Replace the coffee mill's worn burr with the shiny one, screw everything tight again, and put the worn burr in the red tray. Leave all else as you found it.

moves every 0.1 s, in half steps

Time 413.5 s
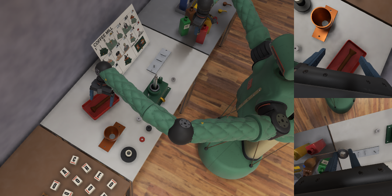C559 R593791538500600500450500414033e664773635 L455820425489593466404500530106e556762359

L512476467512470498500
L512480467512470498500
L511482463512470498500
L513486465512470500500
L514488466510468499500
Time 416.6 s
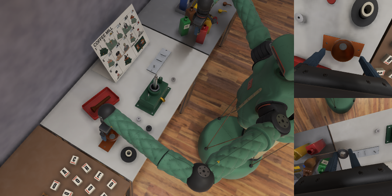C559 R593791538500600500450500414033e664774635 L470830387500600500449500414106e573771313

L502498500
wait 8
L502502498
L502506498
L502512498
L502514500
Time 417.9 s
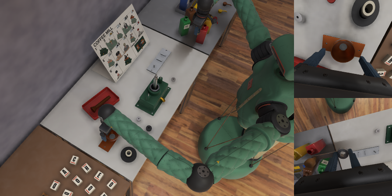C559 R593791538500600500450500414033e664774635 L470831387500600500449500414106e573772313

L502516500e490508513
L502516500
L502516500
L502516498
L502512498
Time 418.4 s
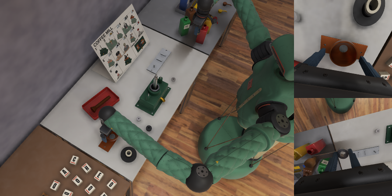C559 R593791538500600500450500414033e664774635 L470837388500600500449500414106e573773313

L502508498
hold
hold
hold
hold
L502498498500500500460
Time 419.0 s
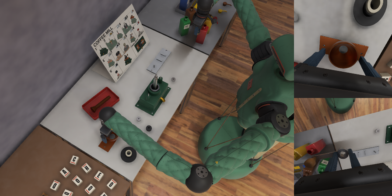C559 R593791538500600500450500414033e664774635 L470838388500600500449500414106e572774313

L502498498500500500460
L502496500500500502460
L502496500500500502460
L502496498500500500490
L500496498500498500490
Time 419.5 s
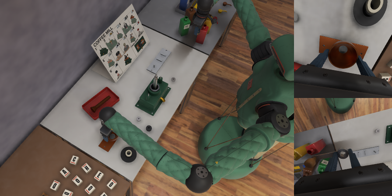C559 R593791538500600500450500414033e664774635 L470839388500600500449500414084e572774312

L502496500500500500490
L502496500
hold
hold
L502496498
hold
hold
hold
hold
hold
L502494498
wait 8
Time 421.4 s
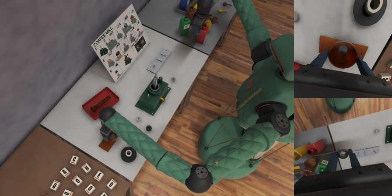C559 R593791538500600500450500414033e664774635 L470839387500600500449500414085e572774312

L502482498
L504468499
L504452499e494484513
L502442500
L502432502
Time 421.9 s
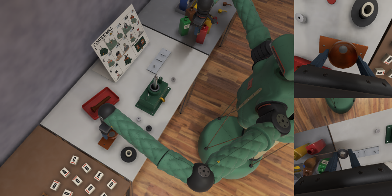C559 R593791538500600500450500414033e665773635 L470828388500600500449500414085e573770313

L504432502
L505426505e495474520
L509430507
L511428511
L515432512
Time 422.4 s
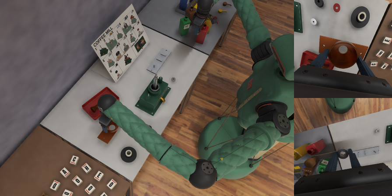C559 R593791538500600500450500414033e665773635 L471812389500600500449500414085e574763314

L516430516e497474522
L518432516
L522432521
L522436521
L524436521e497474524
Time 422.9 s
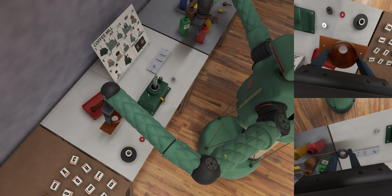C559 R593791538500600500450500414033e664774635 L476795395500600500449500414085e576756317

L524434521
L527436526
L530444530
L534450537e495478524
L535454539
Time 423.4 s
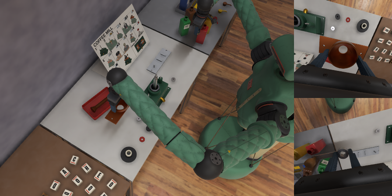C559 R593791538500600500450500414033e664774635 L483781403500600500449500414085e577749320

L539460541
L541468542
L543472546e495484522
L546478548
L546482548
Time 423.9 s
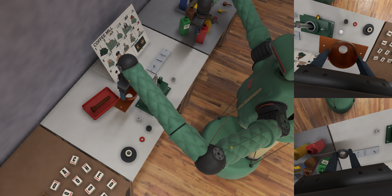C559 R593791538500600500450500414033e664773635 L495773416500600500449500414085e578743323

L546488548
L546492546e493490521
L548494547
L550494549
L548494549
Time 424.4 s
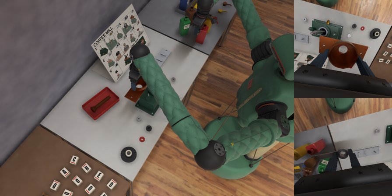C559 R593791538500600500450500414033e664773635 L507772430500600500449500414085e578740326

L546494548e492490527
L546496546
L546496546
L548496549
L546498546e490490531
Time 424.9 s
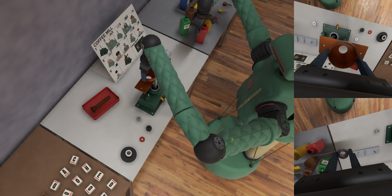C559 R593791538500600500450500414033e664774635 L519772443500600500449500414085e577737331

L546498546
L545498546
L539502539
L529508526
L517512512
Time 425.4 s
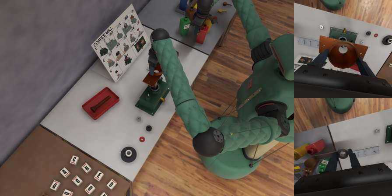C559 R593791538500600500450500414033e664774635 L529774454500600500449500414085e576734337

L508508503e493502511
hold
hold
hold
hold
hold
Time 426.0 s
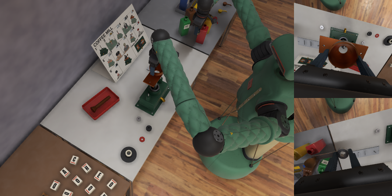C559 R593791538500600500450500414033e664773635 L529775454500600500449500414085e576734337

hold
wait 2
L502502498
L502510498
L500520498
L501526496
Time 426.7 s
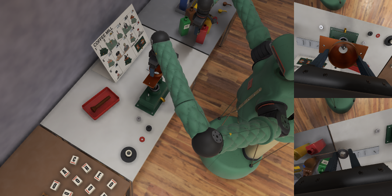C559 R593791538500600500450500414033e664773635 L529779454500600500449500414085e575735337

L502530496
L504530499
L502532498e489516505
L502534498
L502532498
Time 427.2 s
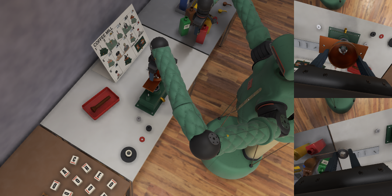C559 R593791538500600500450500414033e664774635 L529789454500600500449500414085e574739336

L502532496
L501534496
L501532496
L502530496e489514507
L502526498
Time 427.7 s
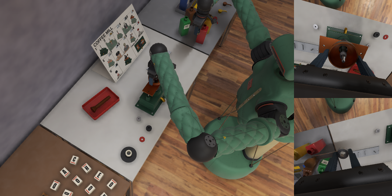C559 R593791538500600500450500414033e664774635 L529799454500600500449500414085e572743335

L502520498
L502514498
hold
hold
L502496498
hold
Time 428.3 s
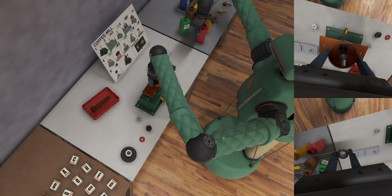C559 R593791538500600500450500414033e664773635 L529802454500600500449500414085e571745335

hold
hold
hold
L501496496
hold
L502496496
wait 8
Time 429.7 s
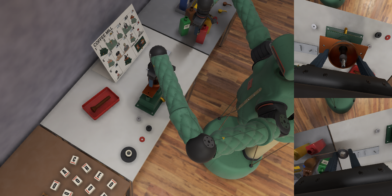C559 R593791538500600500450500414033e664774635 L529802454500600500449500414085e571745334

L502496496500498500500
L502498496
L502500496
L502502498
L502502498
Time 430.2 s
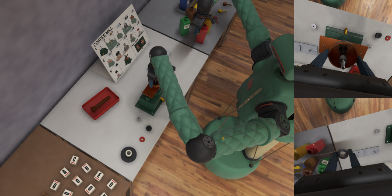C559 R593791538500600500450500414033e664774635 L529803454500600500450500413085e571745334

L502502498
L502502496
L502502496
hold
L502500498
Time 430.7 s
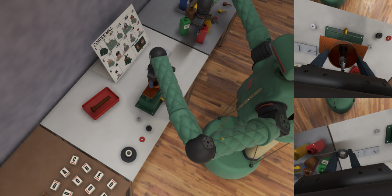C559 R593791538500600500450500414033e664774635 L529804454500600500450500413085e571746334

hold
hold
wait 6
L502498498
L502500498
L502502496
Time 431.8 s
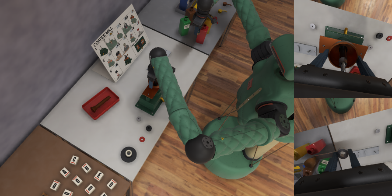C559 R593791538500600500450500414033e664774635 L529805454500600500450500413085e570746334

L502504496
L502506498
L502506498
L502506498
L501504496e495504507
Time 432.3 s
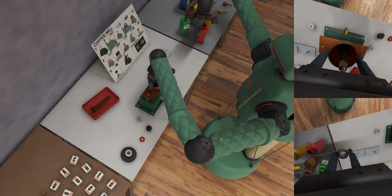C559 R593791538500600500450500414033e664774635 L529808454501600500450500413085e570748334

L501502496
hold
L502498498
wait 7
L502500498500500500522
hold
hold
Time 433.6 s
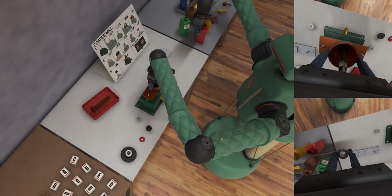C559 R593791538500600500450500414033e664774635 L529809454500600500450500413093e570747334

hold
hold
L502496496
hold
hold
hold
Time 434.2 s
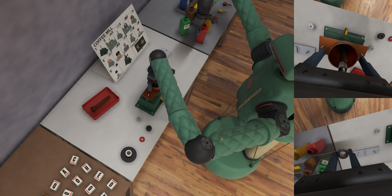C559 R593791538500600500450500414033e664774635 L529809454500600500450500413107e570747334

L502486498
L502476498
L502470498
L502472498
L502470498
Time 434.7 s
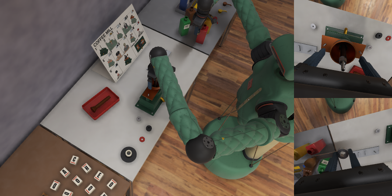C559 R593791538500600500450500414033e664774635 L529803454500600500450500413107e571746334

L502472496
L502480496
Le497498508
hold
hold
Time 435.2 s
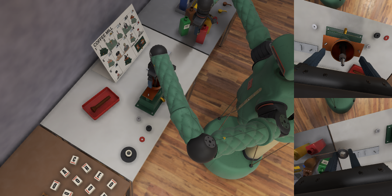C559 R593791538500600500450500414033e664774635 L529800454500600500450500413107e572744334

hold
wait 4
L502480498500502502460
L502462500500500502460
L504444502500498500460
L509436505500498498467e504478519
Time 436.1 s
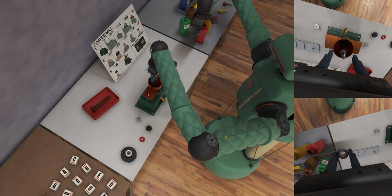C559 R593791538500600500450500414033e664774635 L529792454500600500450500413050e572742335

L527442522502492500500
L547454542500484500500
L560474554500480500500
L561490558500478500500e496470550
L561498558500478500500
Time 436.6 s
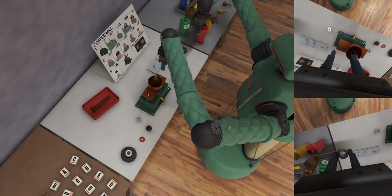C559 R593791538500600500450500414033e664773635 L542784467500600500465500406046e574732343

L561498558500478500500
L563502558502476500500e497478556
L561510556502474500500
L554530549500472500500
L545550542500472500500
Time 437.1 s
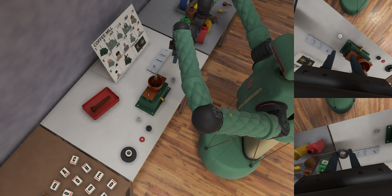C559 R593791538500600500450500414033e664773635 L557789483500600499488499401046e575725356

L529568526502472500500e485506536
L519580512502472500500
L512582504502474500500
L508582503502474500500e479524525
L507582505500476498500
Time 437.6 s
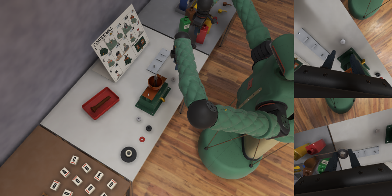C559 R593791538500600500450500414033e664773635 L561809486499600500511500401046e571727362

L508582503500478500500e478524529
L508582501500484500500
L506582499502488500500e477532525
L504578499502492500500
L502570498
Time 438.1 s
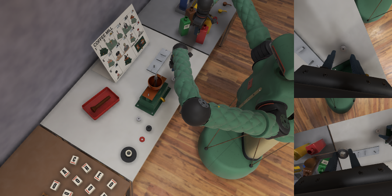C559 R593791538500600500450500414033e664773635 L562834487500600500526500403046e567733368

L500558498
L501542496
L502520498
hold
hold
hold
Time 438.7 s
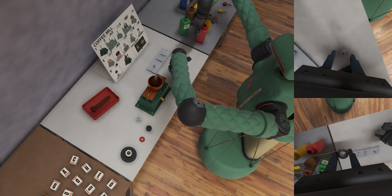C559 R593791538500600500450500414033e664773635 L562842487500600500526501403046e564738370

hold
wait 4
L502502498500500500494
L502506498
L500510498e494508513
L500514498
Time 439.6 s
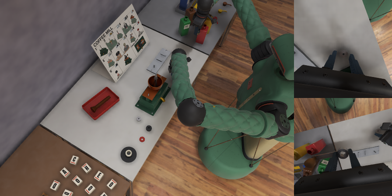C559 R593791538500600500450500414033e664773635 L562843487500600500526500403040e563738370

L502514498
L502516498
L502512498
L502508498
hold
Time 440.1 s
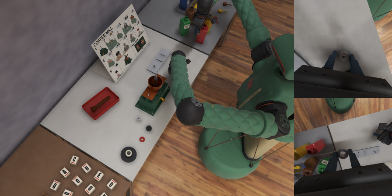C559 R593791538500600500450500414033e664773635 L562847487500600500526500403040e562740371

hold
hold
L502498496500500500460
hold
L500498498
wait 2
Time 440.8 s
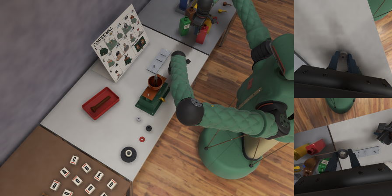C559 R593791538500600500450500414033e664773635 L562848487500600500526500403026e562740371

hold
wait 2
L502484498500498500500
L502470498500494500500
L501456496500488500500
L501446496500482500500e512476498
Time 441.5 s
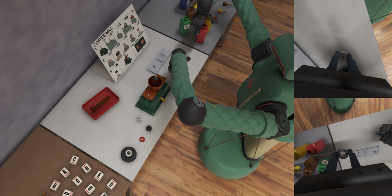C559 R593791538500600500450500414033e664773635 L562843487500600500530500405026e564738370

L499438496500476500500
L497434496500470500500
L495434493500466500500
L495434493500464500500e523466497
L495434493500464500500
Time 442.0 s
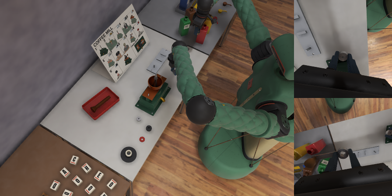C559 R593791538500600500450500414033e664773635 L560824486500600500558500419026e570727367

L495434493500466502500
L495434493500464502500
L495436491500464500500e524468499
L491446489500464500500
L488456486500464500500
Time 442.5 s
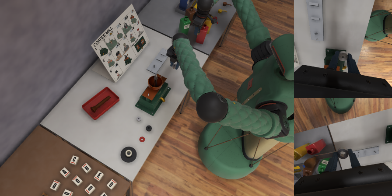C559 R593791538500600500450500414033e664773635 L558810484499600500580500440026e578717365

L482470484500466500500
L476480479500466500500
L473488476500464500500
L473492476500464500500e506492499
L471496474500464502500
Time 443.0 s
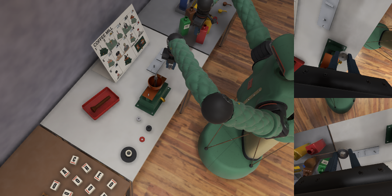C559 R593791538500600500450500414033e664773635 L551805479500600500596500472026e582713362

L471496474500466502500
L471498474500464500500
L471498474502464500500
L469498474500464502500e502496502
L469500474500464502500
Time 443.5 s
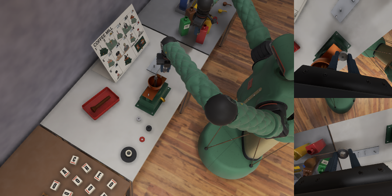C559 R593791538500600500450500414033e664773635 L542806472499600500600501505026e585711359

L475506477500468500500e501496510
L480512479500470500500e506490519
L489518489500480500500e510482532
L497522494500488502500e509480537
L501514496
